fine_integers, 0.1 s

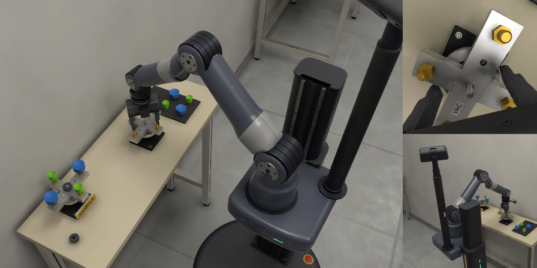R 19 -536 930, 0 0 -100, -77 64 0, 80. Base. Camera 801 222 2062, -56 -37 -74, -55 84 0
1927,-53604,92987,-13259,28476,58,7963,0,0,0

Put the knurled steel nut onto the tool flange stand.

1921,-53562,93415,-13262,28479,54,7963,7,2,0
